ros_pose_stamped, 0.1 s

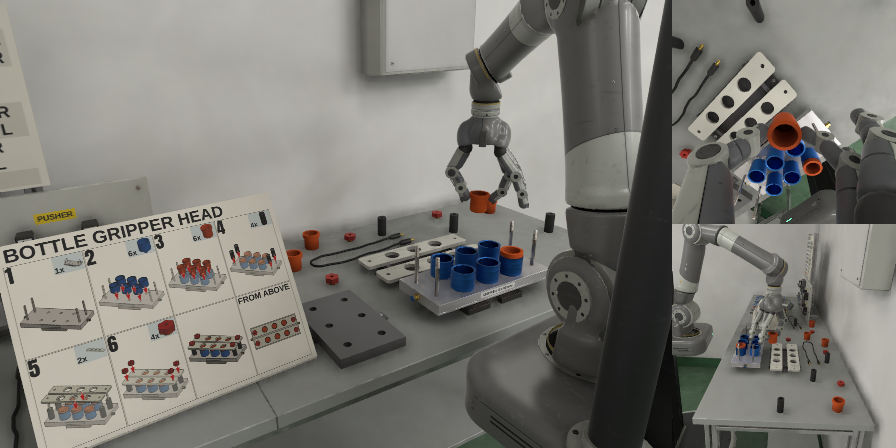R 486 -215 175, 1 -1 -100, -76 -66 -1, 39, tips 0 -31 176, 30 95 176, 0 31 178, -30 95 176. Base. Camera -268 625 524, 80 -48 -36, -53 -85 -4
pose: {position: {x: 0.4864, y: -0.2153, z: 0.1745}, orientation: {x: -0.910, y: 0.415, z: -0.007, w: 0.000}}
gripper: {position: 0.0389}
thumb: {thumb_x: 0.0000, thumb_y: -0.0315, thumb_z: 0.1757}
index: {index_x: 0.0303, index_y: 0.0951, index_z: 0.1759}
middle: {middle_x: 0.0000, middle_y: 0.0307, middle_z: 0.1778}
ring: {ring_x: -0.0303, ring_y: 0.0947, ring_z: 0.1762}
base: {forward: 0.0000, left: 0.0000, turn_left: 0.000}

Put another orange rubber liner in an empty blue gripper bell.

pose: {position: {x: 0.4534, y: -0.1840, z: 0.1795}, orientation: {x: -0.910, y: 0.415, z: -0.001, w: 0.001}}
gripper: {position: 0.0240}
thumb: {thumb_x: 0.0000, thumb_y: -0.0222, thumb_z: 0.1731}
index: {index_x: 0.0303, index_y: 0.0947, index_z: 0.1761}
middle: {middle_x: 0.0000, middle_y: 0.0158, middle_z: 0.1740}
ring: {ring_x: -0.0303, ring_y: 0.0943, ring_z: 0.1764}
